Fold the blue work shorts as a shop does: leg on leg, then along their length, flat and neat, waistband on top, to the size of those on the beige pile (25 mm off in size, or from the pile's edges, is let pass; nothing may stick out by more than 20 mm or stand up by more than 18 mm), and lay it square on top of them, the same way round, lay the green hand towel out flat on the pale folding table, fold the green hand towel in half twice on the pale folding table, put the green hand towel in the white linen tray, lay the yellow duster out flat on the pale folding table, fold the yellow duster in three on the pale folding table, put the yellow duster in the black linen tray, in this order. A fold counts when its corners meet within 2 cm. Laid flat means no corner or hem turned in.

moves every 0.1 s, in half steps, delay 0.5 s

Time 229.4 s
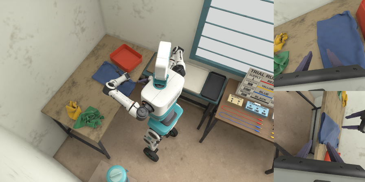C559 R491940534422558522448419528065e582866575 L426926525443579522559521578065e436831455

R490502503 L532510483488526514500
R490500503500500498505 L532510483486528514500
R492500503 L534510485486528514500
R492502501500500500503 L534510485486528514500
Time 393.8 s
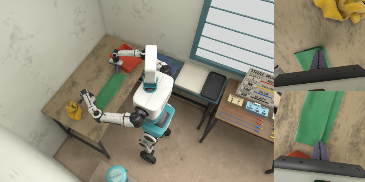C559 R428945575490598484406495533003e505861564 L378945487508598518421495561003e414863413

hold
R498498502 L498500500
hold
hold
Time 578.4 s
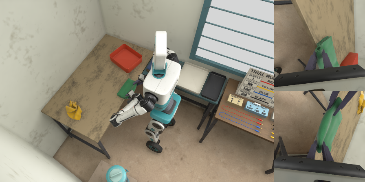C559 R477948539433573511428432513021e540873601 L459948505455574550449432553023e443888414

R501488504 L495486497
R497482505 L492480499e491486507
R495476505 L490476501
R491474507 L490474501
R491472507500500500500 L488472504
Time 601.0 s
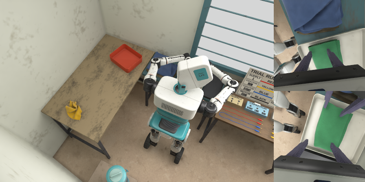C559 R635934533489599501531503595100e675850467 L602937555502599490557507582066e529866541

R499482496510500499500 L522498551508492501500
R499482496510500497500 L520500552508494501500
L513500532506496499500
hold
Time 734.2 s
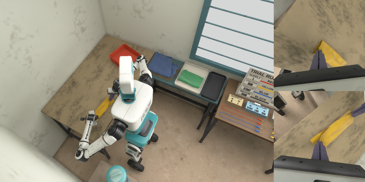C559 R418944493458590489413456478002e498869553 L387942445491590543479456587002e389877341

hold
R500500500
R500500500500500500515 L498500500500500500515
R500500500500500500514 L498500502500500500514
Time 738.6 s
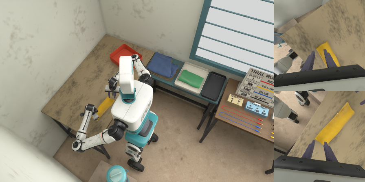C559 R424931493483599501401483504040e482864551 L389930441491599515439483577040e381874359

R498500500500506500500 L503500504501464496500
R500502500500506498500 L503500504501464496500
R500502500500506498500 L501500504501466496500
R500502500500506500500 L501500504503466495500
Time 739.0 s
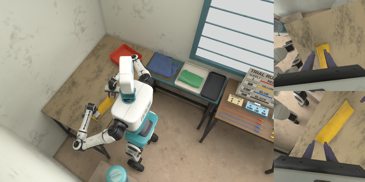C559 R424931493484599501402484508040e482864550 L389930442491599513419485557040e382876361

R500502500500506500500 L503500504501464496500
R500502498500506498500 L503500504501464496500
R498500498500506498500 L501500504501466496500
R498500500500506498500 L503502504501466496500
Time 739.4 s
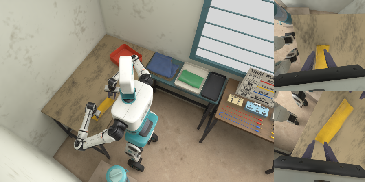C559 R424931493485599502402485513040e481865550 L390930443491599512407487534040e383878363

R500502500500506500500 L503502504501466496500
R500502500500506500500 L503500504501464496500
R500502500500506498500 L503500504501464496500
R498502500500506498500 L503500504502464498500e499498504
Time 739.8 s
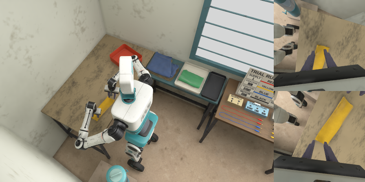C559 R423932493486599502403486517040e480865550 L390930444491599511401490507040e384880365

R498502498500506500500 L501502504502466498500e494486501
R500502498500506500500 L501502504502466498500
R500502498500506498500 L501502504502464498500
R498502500500506498500 L503502504501464496500e499498504
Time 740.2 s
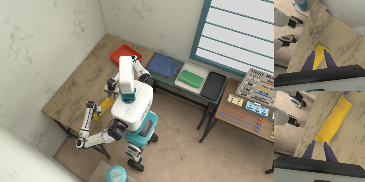C559 R423932493486599503403486522040e480866549 L391930444492599510402494480040e385883367

R498502500500506500500 L503502504503466495500e492486503
R498504498500506500500 L503504504502466498500
R500504498500506500500 L503504504502464498500
R500504498500506498500 L503504504502464498500
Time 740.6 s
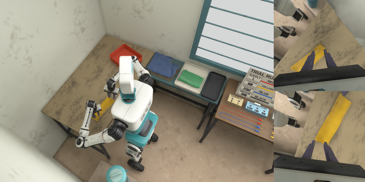C559 R423933493487599503404487526040e479866549 L391930445491599509411496455040e385882368

R500504498500506498500 L503504504502466498500e499498504
R498504498500506500500 L503504504502466498500e492486503
R498504498500506500500 L501502504502464498500
R500504498500506498500 L503504504501464496500
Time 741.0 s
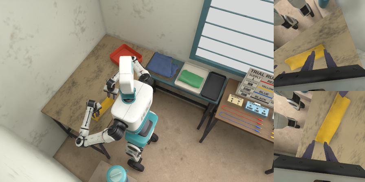C559 R422933492488599504406488531040e478867548 L391931446491599508426498433040e385882369

R500504500500506498500 L503504506503464495500
R498504500500506498500 L503504506502466498500
R498502498500506500500 L503504506502466498500e497496505
R500502498500506500500 L503504504502464498500e492486501
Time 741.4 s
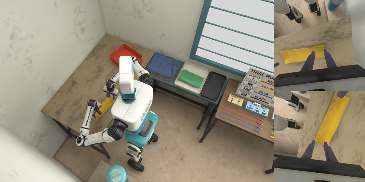C559 R422934492489599504407488535040e477868547 L392932447491599506446500416040e384881371

R500504498498506500500 L500504502502464498500
R498504498498506498500 L503506504502466498500
R498504498500506498500 L503506506502466498500
R498504498500504500500 L501506506502466498500
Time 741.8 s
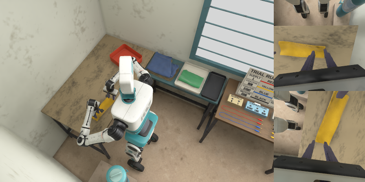C559 R422935492491599505409490539040e476868547 L392933448492599506471503404040e385883372

R500504498500504500500 L501504506502466498500e499498504
R500504498500506500500 L503504506502466500500e492488501
R498504498500506500500 L503504504502468500500
L502502502502480498500
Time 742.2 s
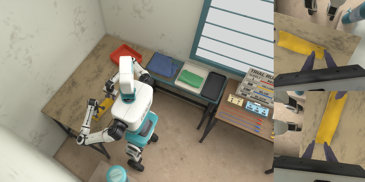C559 R422936492491600504411491544040e476869546 L393934449492600505497504400040e386884373

R500502500
hold
hold
R500502500498502498500 L500504502500486500500
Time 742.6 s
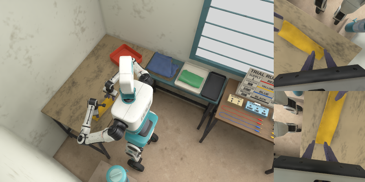C559 R421936491492600504412491547040e475870546 L393935450492600504523506403040e385883374

R498504498498504498500 L503506504502470500500
R498504498500506500500 L503506506502466498500
R499504496500506500500 L503506506502466498500
R500506498500504498500 L503506506502464500500e507508505
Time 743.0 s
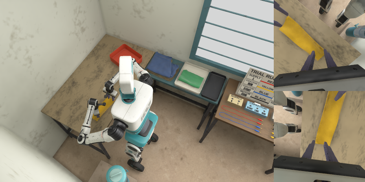C559 R421937491492600505413490548040e475870546 L393935450493600504529506404040e386884374

R498506498500504498500 L503508504502464500500
R498506498500506500500 L501508504502466498500
R497504496498506500500 L503506504502466498500
R499504496498506500500 L503506506502466498500
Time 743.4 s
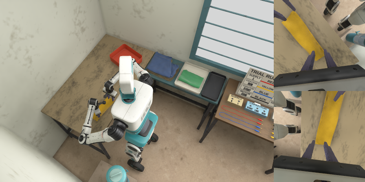C559 R421938491492600504414492551040e475871545 L394936451493600503551506414040e388887376

R500504498 L503506506502468498500
R500504500500502500500 L500504502502480500500
hold
R500500500
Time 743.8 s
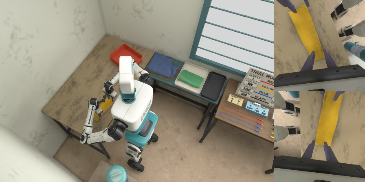C559 R421939490493600504416493554040e474871545 L394938452493600503572507431040e389889377

hold
hold
hold
R500516498 L500518500
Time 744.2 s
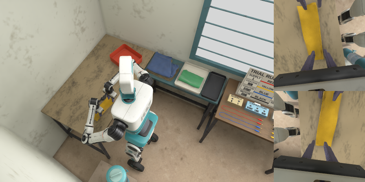C559 R421940490493600503418493556040e474872544 L394939452494600503582507443040e391891377

R502534498 L502536502
R504538499 L502538500
R502530500 L502528500
R500520500 L500520500
R500516498 L500516500
R500512500 L500512500
R500510500 L500510500
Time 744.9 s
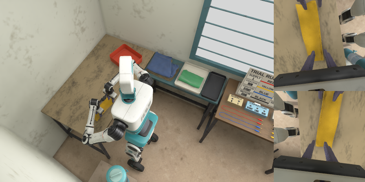C559 R421944490494600503418493556040e475874544 L395944452494600503582507443040e392893377

R500508500 L500506500
R500506500 L500504500
hold
L500502500
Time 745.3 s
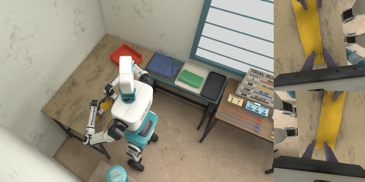C559 R421949489494600503418493556040e475876543 L395948452494600503582507443040e394894376

Le496494501
hold
hold
R498500500500500498503 L498500500500500498503
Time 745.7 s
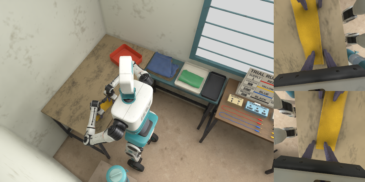C559 R421950490493600503418493556040e476876543 L395949452494600503582507443040e394894376

R498502502497500496496 L496500501497500496496
R496502503497500496500 L496502503
R496502503497500496491 L497502505498500498492
R496502503
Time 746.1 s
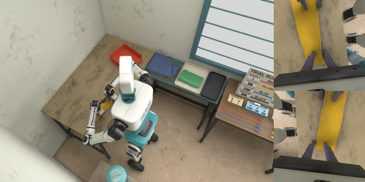C559 R421950490493600503418493556040e476876543 L395949452494600503582507443040e393894376

R496504503500500498496 L496502503500500498495
R496504503500500500500 L496502503
R496502503500500500495 L494502503500500500496
R494502503 L495502505
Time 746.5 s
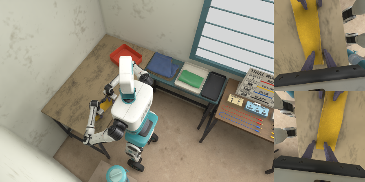C559 R420950490496600502418495556033e475876543 L394949453495600502582505443032e393893377

R494502503500500500495 L495502505500500500495
R494502503 L494502503
R495502505500500500495 L494502503500500500494
R495502505 L494502503
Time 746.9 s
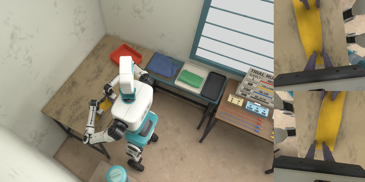C559 R420950491496600502418496556023e475876543 L393949453496600501582504443023e393893378

R497504505500500500496 L494502503500500500496
R496504503 L494502503
R496502503500500500497 L494502503500500500497
L494502503
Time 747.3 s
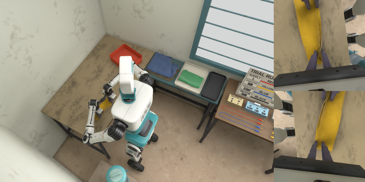C559 R419950491496600502418496557014e474876542 L392949454496600501582504443014e393893378

R496504503
L496502501
hold
hold
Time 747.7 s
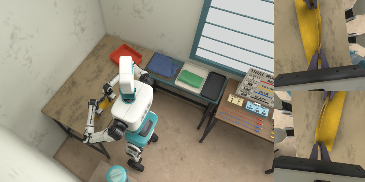C559 R418950492496600502418496556010e474876542 L392949455496600501582504442010e393893379

hold
hold
hold
hold
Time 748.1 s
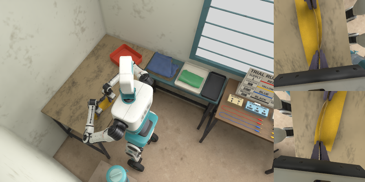C559 R417950492496600502418496556005e474876542 L391949455496600501582504442006e392892379

hold
R498504502
L498502500
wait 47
R500502500500500500503
R500500500500500500507
R498498500
R498496500500500500508
R500496500
R502496500500500502508
R502498498
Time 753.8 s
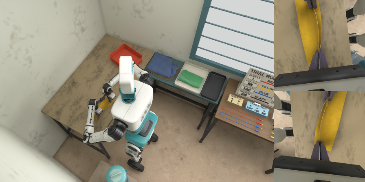C559 R417950492496600502418496556012e474876542 L391949455496600501582504442006e392892379

R503498495502500502508
R505498495502500502500
R507498495502500502508
R509500495502500502500
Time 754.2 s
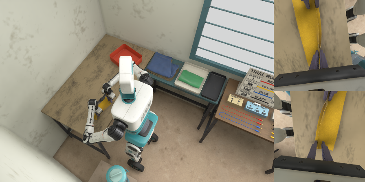C559 R417949492496600502418495556028e474875543 L391949455496600501582504442006e392892379

R507500495
R505500495
hold
hold
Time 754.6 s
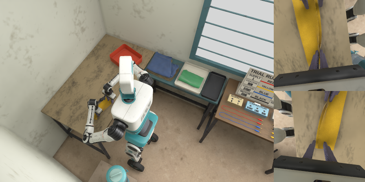C559 R418948491494600504418493556044e474875543 L391949455496600501582504442006e392892379

hold
R495504505
R489508508
R490510503
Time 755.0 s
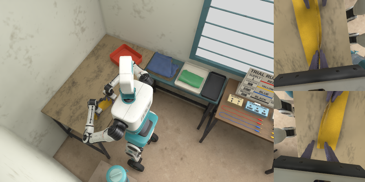C559 R420948490494600504418492556044e475876543 L391949455496600501582504442006e392892379

R496508501
R500506500500500502500
R500504500
hold
hold
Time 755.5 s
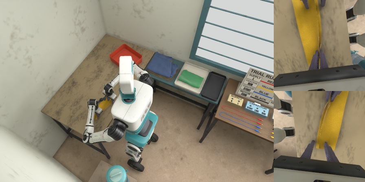C559 R418949491494600504418493556044e474876542 L391949455496600501582504442006e392892379

R498506500500500500497
R498504502500500500493
R496504503
R493504505500500500491
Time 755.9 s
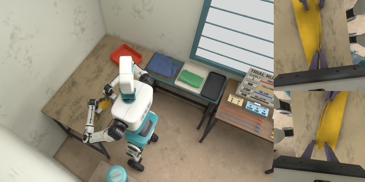C559 R418950491493600504418492556043e475876542 L391949455496600501582504442006e392892379

R495504505
R496504503500500500496
R496504503
R496504503500500500496
R497504505
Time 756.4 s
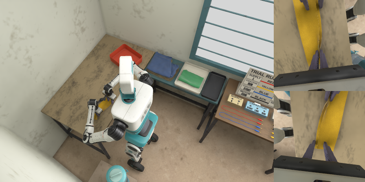C559 R418950491493600504418492556033e474876542 L391949455496600501582504442006e392892379

R496504503
R496504503500500500497
hold
hold
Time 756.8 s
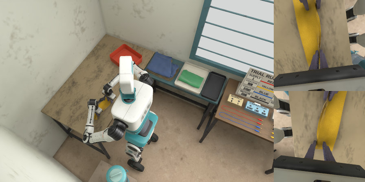C559 R417950492493600504418492556026e474876542 L391949455496600501582504442006e392892379

R499504504500500500496
R497504505500500500490
R497506507
R497504507500500498496
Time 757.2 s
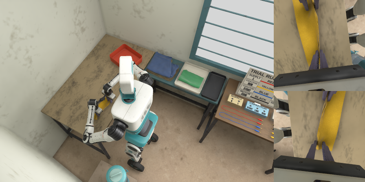C559 R416950492493600504418492556024e474876542 L391949455496600501582504442006e392892379

hold
R499506504500500498497
hold
R499506504500500500497
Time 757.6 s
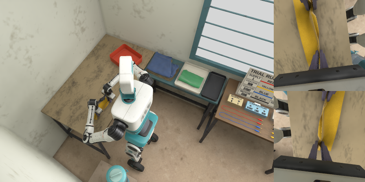C559 R415950492492600504418491556014e474876542 L391949455496600501582504442006e392892379

hold
hold
R500506502
hold
